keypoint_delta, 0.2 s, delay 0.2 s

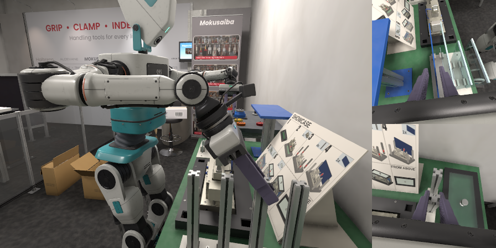R 168 236 358, 61 79 -12, -18 -1 -98, 25. L 239 209 1070, -12 79 -60, -98 0 19, 30. Base. Camera 1223, 0 25 97, 100 0 0

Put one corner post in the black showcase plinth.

R500496500495501477505501525 L500500500 B500500500
